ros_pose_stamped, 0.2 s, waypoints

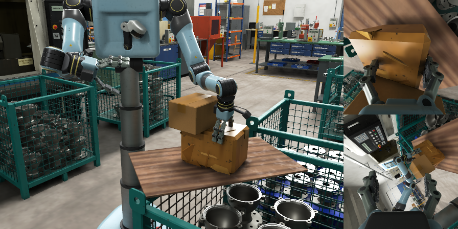R 583 -15 1280, -9 95 -31, -38 -32 -87, 104. L 427 393 997, -28 10 -95, 69 -67 -27, 104. Camera 1625 11 1489, -94 12 -31, 13 99 0
right_pose: {position: {x: 0.5829, y: -0.0147, z: 1.2800}, orientation: {x: -0.799, y: 0.130, z: 0.147, w: 0.568}}
right_gripper: {position: 0.1040}
left_pose: {position: {x: 0.4273, y: 0.3930, z: 0.9968}, orientation: {x: -0.907, y: -0.395, z: 0.111, w: 0.102}}
left_gripper: {position: 0.1035}

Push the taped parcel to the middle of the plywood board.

right_pose: {position: {x: 0.5819, y: -0.0133, z: 1.2804}, orientation: {x: -0.798, y: 0.133, z: 0.146, w: 0.569}}
left_pose: {position: {x: 0.4435, y: 0.3952, z: 1.0253}, orientation: {x: -0.922, y: -0.380, z: 0.056, w: 0.053}}
left_gripper: {position: 0.1021}
